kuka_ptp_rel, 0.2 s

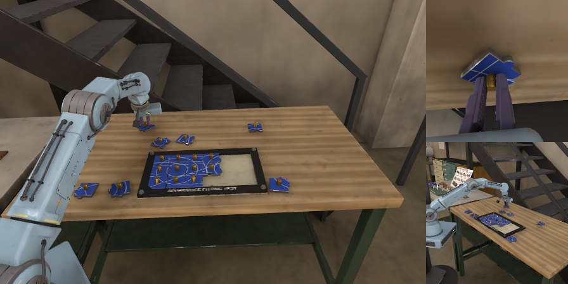R joints -35 57 8 51 -20 69 -41, 612 469 27, 11 23 -97, -88 48 2, 13. Torso joints 450. Base. Camera 178 -485 594, 54 63 -56, 75 -66 -3

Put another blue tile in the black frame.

PTP_REL {A1 0.11, A2 -1.17, A3 -0.18, A4 -0.44, A5 -0.44, A6 2.00, A7 -0.55}
GRIP(0.0)
